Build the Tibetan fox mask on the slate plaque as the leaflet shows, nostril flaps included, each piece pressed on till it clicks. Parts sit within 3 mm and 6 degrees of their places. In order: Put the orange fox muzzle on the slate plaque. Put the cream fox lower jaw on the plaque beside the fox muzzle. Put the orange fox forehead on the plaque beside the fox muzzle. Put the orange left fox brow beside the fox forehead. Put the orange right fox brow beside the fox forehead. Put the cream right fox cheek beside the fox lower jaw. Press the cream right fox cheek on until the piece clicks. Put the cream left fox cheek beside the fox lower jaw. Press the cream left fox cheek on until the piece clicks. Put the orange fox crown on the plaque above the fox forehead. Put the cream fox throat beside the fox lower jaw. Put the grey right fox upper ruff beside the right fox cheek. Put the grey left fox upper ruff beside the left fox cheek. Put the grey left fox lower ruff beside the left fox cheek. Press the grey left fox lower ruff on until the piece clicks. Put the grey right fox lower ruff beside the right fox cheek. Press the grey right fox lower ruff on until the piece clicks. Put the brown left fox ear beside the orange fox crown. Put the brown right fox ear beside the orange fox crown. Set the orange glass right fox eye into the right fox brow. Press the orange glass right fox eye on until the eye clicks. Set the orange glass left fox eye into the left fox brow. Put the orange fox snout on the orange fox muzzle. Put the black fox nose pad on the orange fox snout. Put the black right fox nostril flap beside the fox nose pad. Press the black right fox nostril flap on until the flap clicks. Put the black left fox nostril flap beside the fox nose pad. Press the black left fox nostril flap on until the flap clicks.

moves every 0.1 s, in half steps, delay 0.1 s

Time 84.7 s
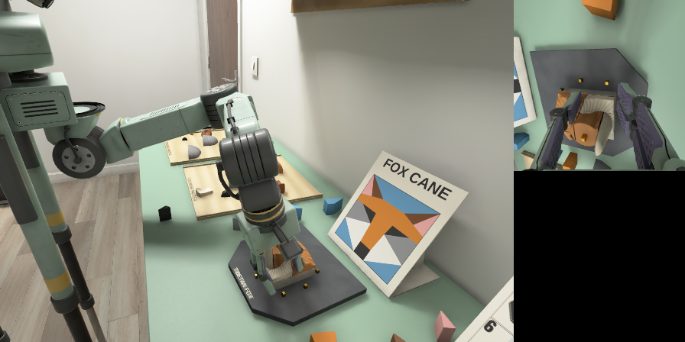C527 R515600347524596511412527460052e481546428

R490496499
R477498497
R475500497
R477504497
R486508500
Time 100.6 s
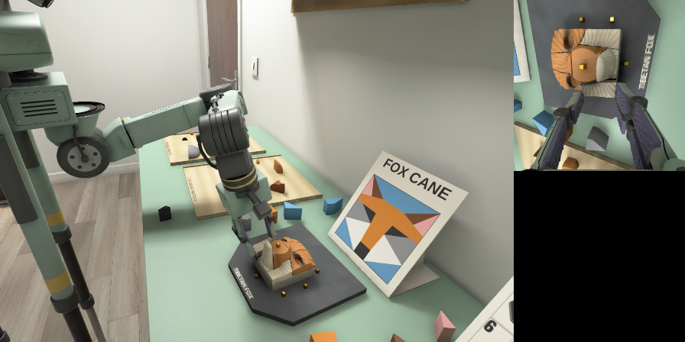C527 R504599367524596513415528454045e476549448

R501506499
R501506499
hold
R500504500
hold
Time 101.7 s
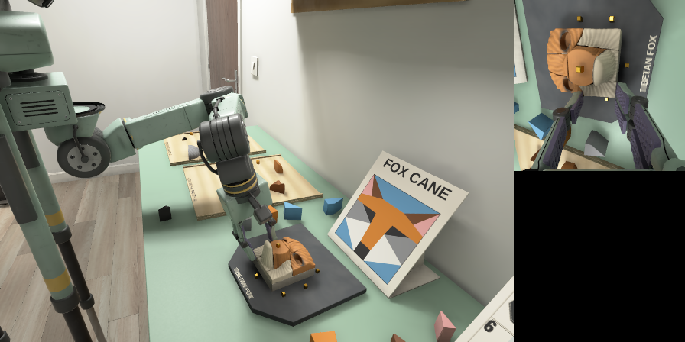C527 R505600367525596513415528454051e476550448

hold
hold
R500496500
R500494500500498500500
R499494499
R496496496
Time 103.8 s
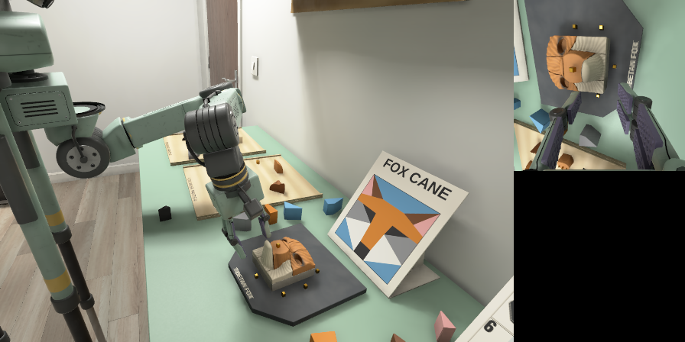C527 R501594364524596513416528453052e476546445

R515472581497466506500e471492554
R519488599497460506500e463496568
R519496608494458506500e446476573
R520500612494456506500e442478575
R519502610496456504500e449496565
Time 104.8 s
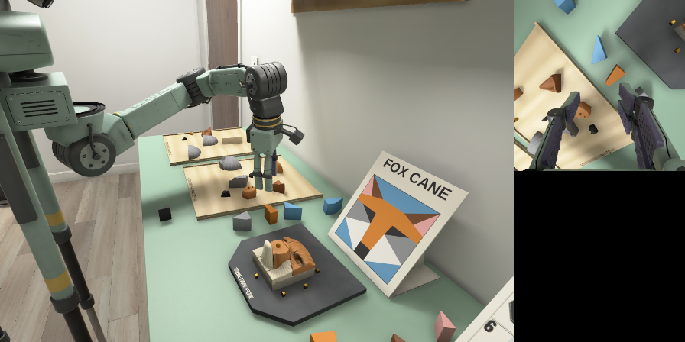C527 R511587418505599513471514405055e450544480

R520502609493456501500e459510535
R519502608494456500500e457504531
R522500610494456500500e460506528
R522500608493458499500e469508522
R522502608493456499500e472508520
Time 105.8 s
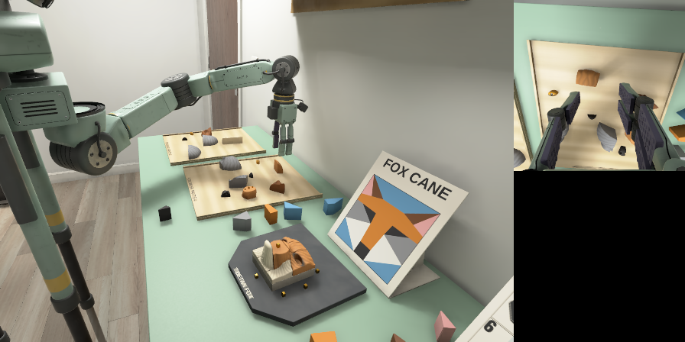C527 R522591474499600500546500411055e436551491

R504540518
R501524501
R500508497
R500500500
hold
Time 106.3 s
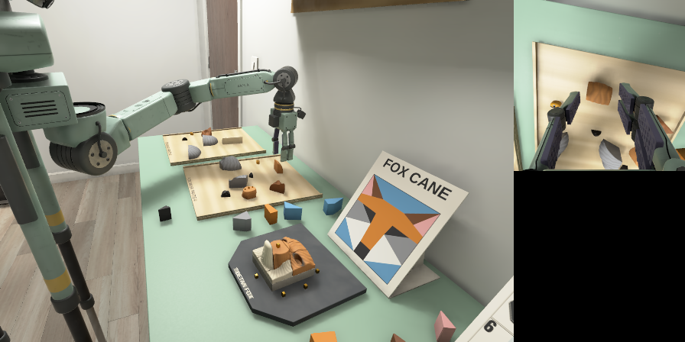C527 R523597478500600500551500414055e435554493

hold
R501504499500506500500
R504512499500512500500
R504524499
R500536500499504501500
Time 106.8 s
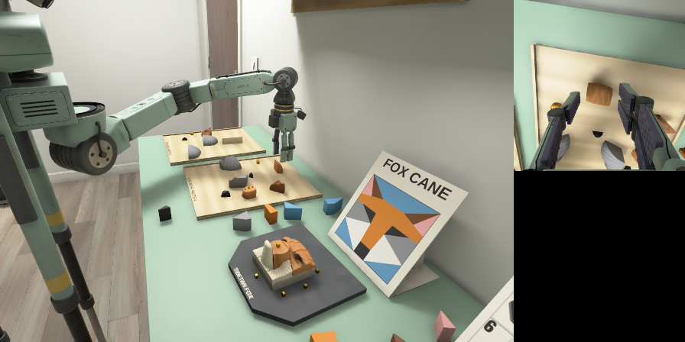C527 R523599478500600500546500411055e436556493

R500540500e496514504
R500536500
R500524500
hold
R500502500
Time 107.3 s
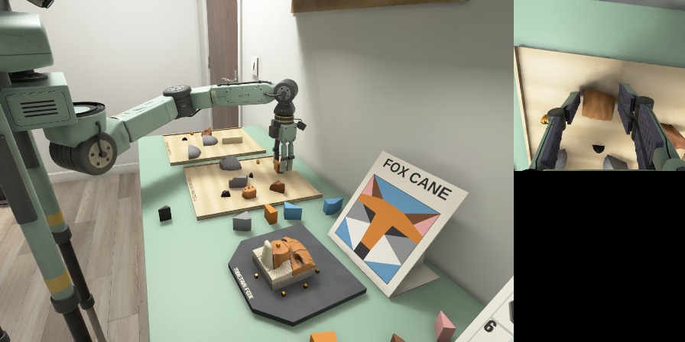C527 R523607478499600500546500411055e435559493

R500500500501500499482
hold
hold
hold
hold
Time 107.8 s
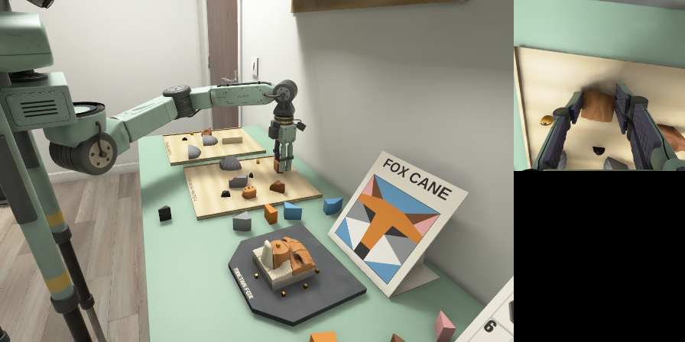C527 R523607478500600500546500411045e435559494

hold
hold
hold
R500476497
R500448489
R503430466500498500500
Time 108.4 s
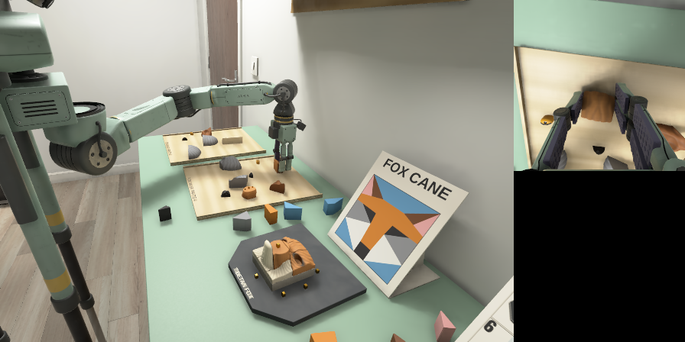C527 R523606478500600500546500411045e435558493

R506428441500496500500e520460480
R508442419499496501500e528460475
R508458408499496501500e533470473
R511478400500494500500e536482473
R511488391500494500500e540486469
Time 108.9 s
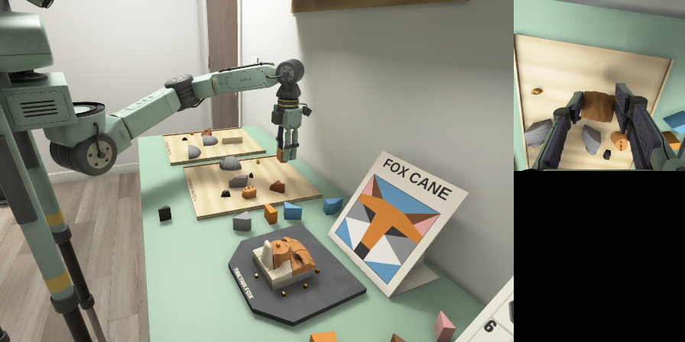C527 R525589459500600500549500413045e443549487

R511492388500494500500e544488465
R511492388500494500500e546490461
R511492386499494499500e547486456
R511494388497494500500e547488454
R511492386499494501500e548486447
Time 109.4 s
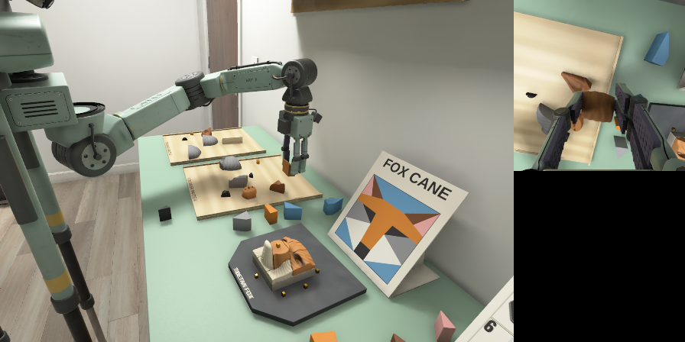C527 R528587428500600500554500416045e455545476

R511492388500494500500
R511492386500494500500
R511492388499494499500e547492434
R511492388499494499500e543488430
R511492386499494499500e542488422
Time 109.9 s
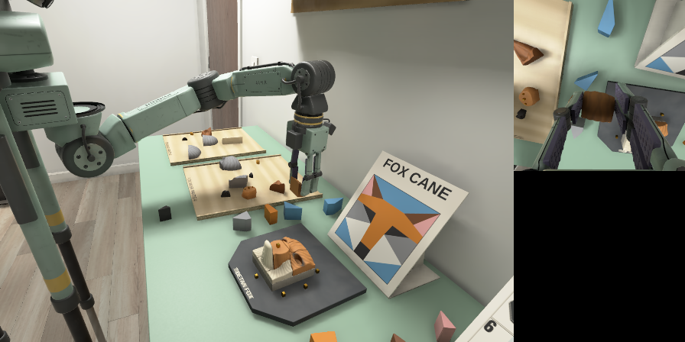C527 R530585401500600500558501419045e466543462

R509496390500494500500e539494420
R511504394500494500500e536498420
R509518412
R506534435499498499500
R503542466499498499500
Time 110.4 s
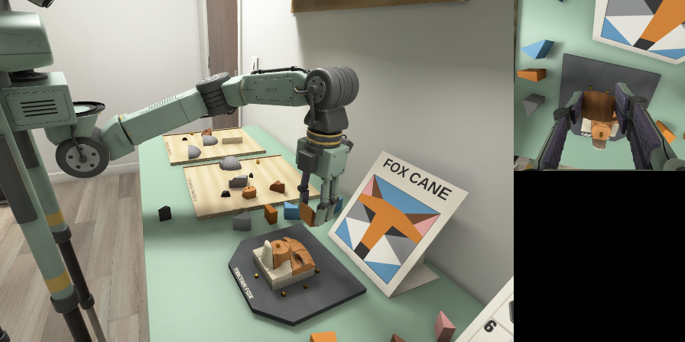C527 R533586373499600501562501422045e476542441

R500542489
R500526500
hold
hold
hold
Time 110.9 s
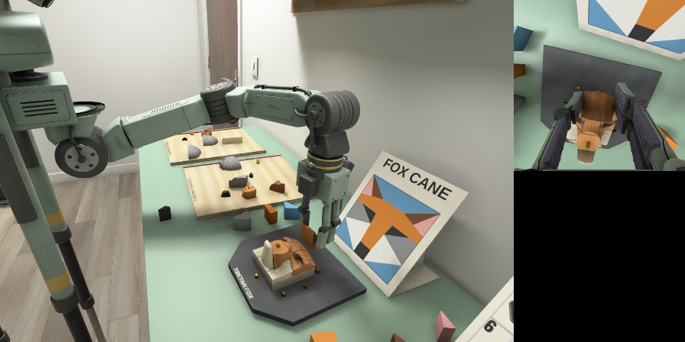C527 R533594369500600500563500422045e478546439

R499510501
R499522501e500502503
R500528500
R499526499
R499526499
R500524500
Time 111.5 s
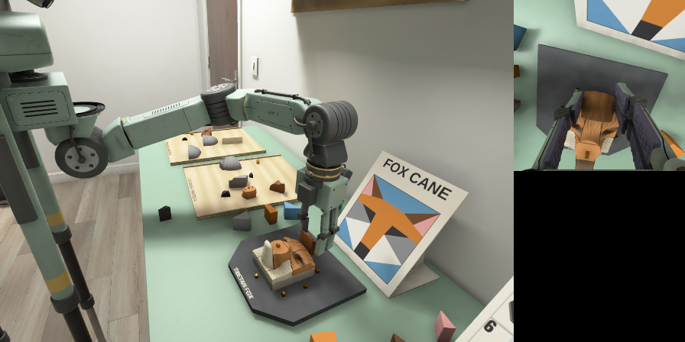C527 R533599369500600500563500422045e478548440

R499518501
R497512500
R499506499
R499504499
R499504499
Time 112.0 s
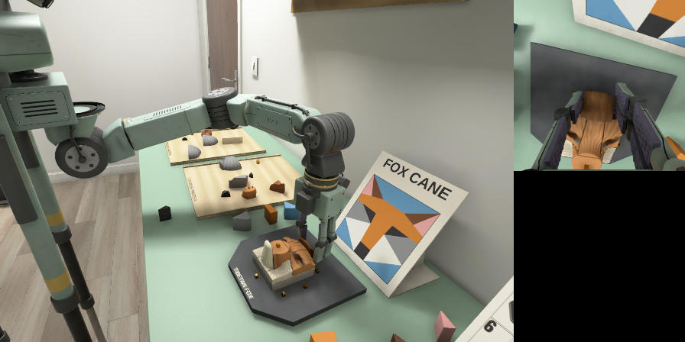C527 R533603369500600500563500422045e479550441

R500504500
hold
hold
hold
R500506500
R500510500
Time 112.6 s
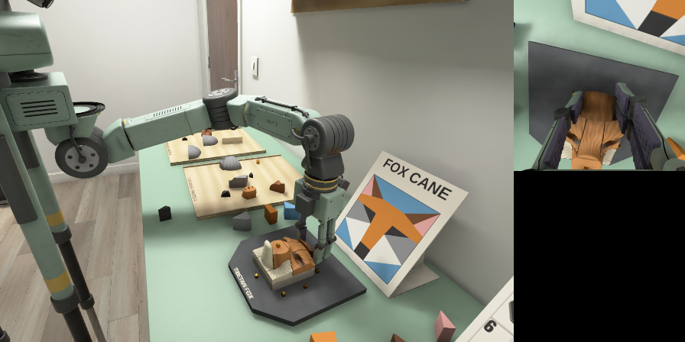C527 R532604368500600500563500422045e479551441

R501510501
R501506501
hold
hold
R501502501
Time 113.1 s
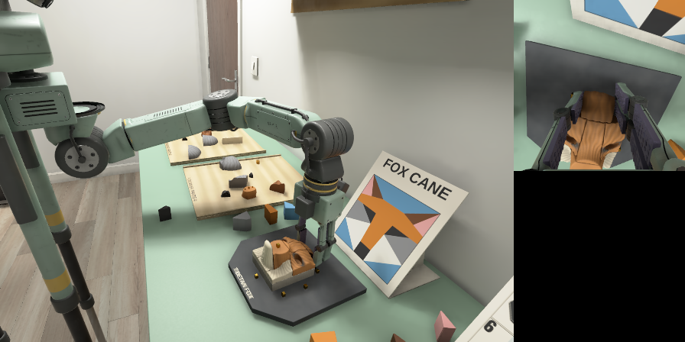C527 R532605368499600500563500422045e479552441

R501498501501500499515
R501498501501500499506
R501498501499500499500
hold
R500496500
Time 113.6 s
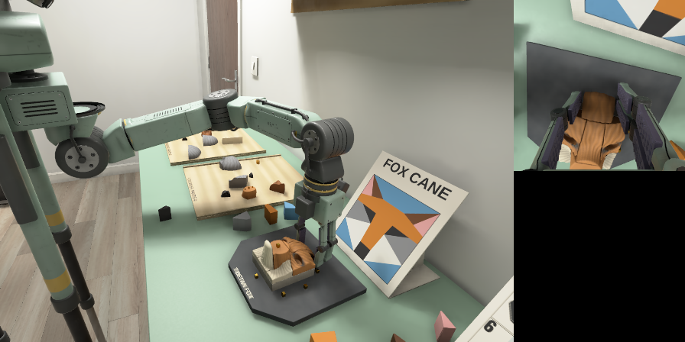C527 R533605369500600500563500422051e479551441

R499474499e497480494
R499450501
R497436508500498500500
R493438521500496500500
R484450549500492500500e479470535
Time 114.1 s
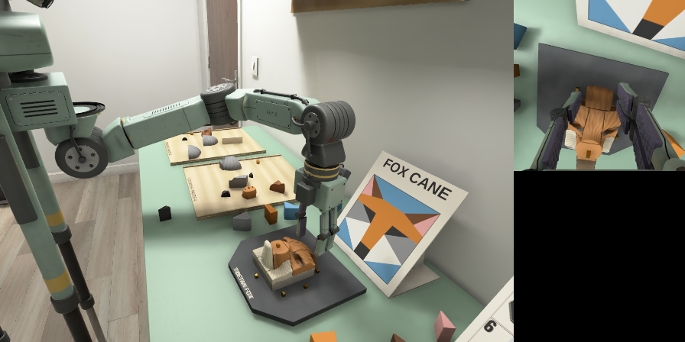C527 R532596369500600500563500422051e478547441

R474468576501486501540e466478565
R468484596500482500540e457486582
R465498602500480500540e451494587
R464502606501480501539e444496586
R464502606500480503500e440500582
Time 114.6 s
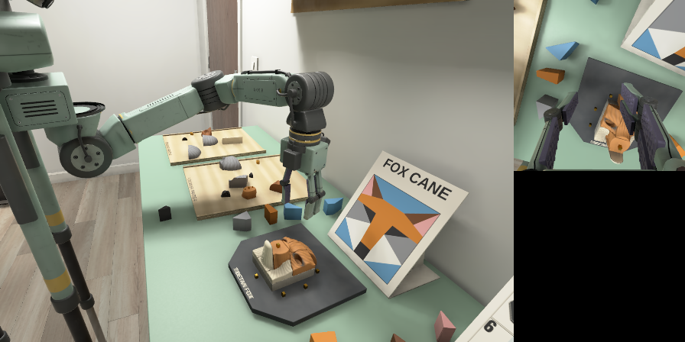C527 R526589389501600500573499431065e468542458

R465502607500480503500e436502577
R465502607500480503500e433500572
R464504606501480501500e432504567
R465504604501480501500e429506562
R465502607500480500500e425506557
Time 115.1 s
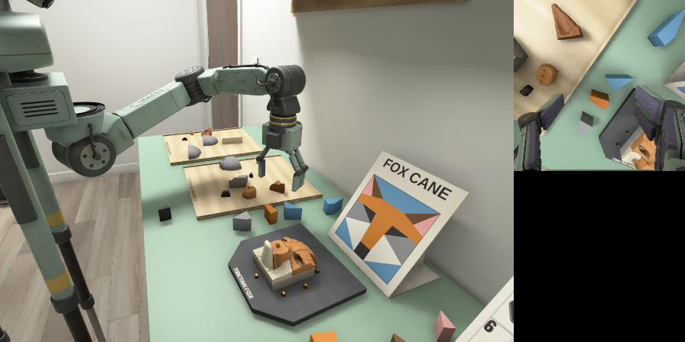C527 R516589417500600500584500446096e451542478

R465502607500480500500e425506552
R464502606501480501500e426506545
R464502609501480501500e426508539
R464502606501480501500e429508533
R464502606501480501500e431508529
